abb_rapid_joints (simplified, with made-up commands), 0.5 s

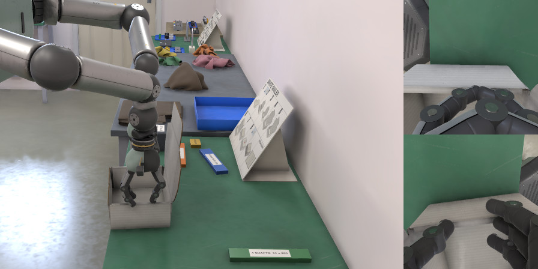R joints 83 23 -105 86 -72 -5 -40, 531 -120 97, -1 -1 -100, -98 -22 1, 44, tips 0 -28 146, 23 26 146, 0 33 148, -23 26 147. L joints 84 29 -109 101 -69 -10 -6, 470 129 94, 0 0 -100, 98 22 0, 0, tips 0 15 140, 23 39 44, 0 6 145, -23 40 39. Torso joints 796. Base. Camera 831 -1364 758, -11 93 -35, 99 13 4
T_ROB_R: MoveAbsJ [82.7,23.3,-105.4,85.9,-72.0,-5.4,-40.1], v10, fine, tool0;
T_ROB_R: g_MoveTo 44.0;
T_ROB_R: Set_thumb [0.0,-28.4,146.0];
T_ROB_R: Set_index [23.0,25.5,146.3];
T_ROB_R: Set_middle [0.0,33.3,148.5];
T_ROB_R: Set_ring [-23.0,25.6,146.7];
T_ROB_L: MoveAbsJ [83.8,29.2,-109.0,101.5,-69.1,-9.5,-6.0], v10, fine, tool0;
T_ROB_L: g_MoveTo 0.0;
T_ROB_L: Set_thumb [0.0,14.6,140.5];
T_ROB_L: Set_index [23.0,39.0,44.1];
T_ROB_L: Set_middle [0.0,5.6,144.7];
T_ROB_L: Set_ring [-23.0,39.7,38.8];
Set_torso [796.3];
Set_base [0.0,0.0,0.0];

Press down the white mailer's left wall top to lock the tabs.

T_ROB_R: MoveAbsJ [82.4,22.8,-105.1,84.3,-71.5,-5.8,-38.8], v20, fine, tool0;
T_ROB_R: g_MoveTo 30.7;
T_ROB_R: Set_thumb [0.0,-28.0,144.9];
T_ROB_R: Set_index [23.0,25.1,146.2];
T_ROB_R: Set_middle [0.0,19.5,146.2];
T_ROB_R: Set_ring [-23.0,26.3,146.6];
T_ROB_L: MoveAbsJ [84.5,28.7,-109.0,98.1,-68.9,-7.7,-10.6], v40, fine, tool0;
T_ROB_L: Set_thumb [0.0,-2.7,136.4];
T_ROB_L: Set_index [23.0,8.5,22.2];
T_ROB_L: Set_middle [0.0,6.3,20.6];
T_ROB_L: Set_ring [-23.0,5.4,19.3];
Set_base [0.1,0.0,0.0];
